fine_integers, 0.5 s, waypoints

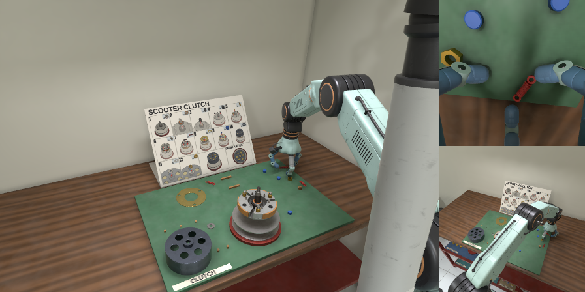R 598 -198 17, 0 0 -100, 93 -37 0, 55, tips 0 -36 137, 31 18 137, -31 18 137. Base. Camera -172 471 654, 79 -38 -48, -42 -91 1
59751,-19822,1719,-25963,-17654,-6,5549,0,-3579,13716,3077,1782,13726,-3111,1789,13725,0,0,0

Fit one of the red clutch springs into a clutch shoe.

59870,-19516,1434,-25929,-17673,20,4787,0,-3143,13536,2656,1522,13545,-2641,1528,13556,-10,4,1
